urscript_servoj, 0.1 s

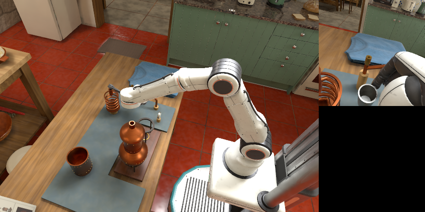R joints 2 31 99 -73 65 126, 686 -188 98, 32 -12 -94, -26 -97 4, 19, tips 21 37 177, 22 91 178, 10 63 90, -14 60 80, -31 59 72. Torso joints 512. Base. Camera 376 557 998, 12 -65 -75, -96 -27 7
servoj([0.0407, 0.5440, 1.7214, -1.2680, 1.1363, 2.2038])
rq_move(220)
set_thumb([0.021, 0.037, 0.177])
set_index([0.022, 0.091, 0.178])
set_middle([0.010, 0.063, 0.090])
set_ring([-0.014, 0.060, 0.080])
set_little([-0.031, 0.059, 0.072])
set_torso([0.512])
set_base([0.000, 0.000, 0.0000])

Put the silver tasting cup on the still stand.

servoj([0.0504, 0.4637, 1.7447, -1.2424, 1.1226, 2.1149])
rq_move(248)
set_thumb([0.021, 0.045, 0.175])
set_index([0.022, 0.083, 0.176])
set_middle([0.010, 0.064, 0.089])
set_ring([-0.015, 0.060, 0.080])
set_base([0.000, 0.000, -0.0003])
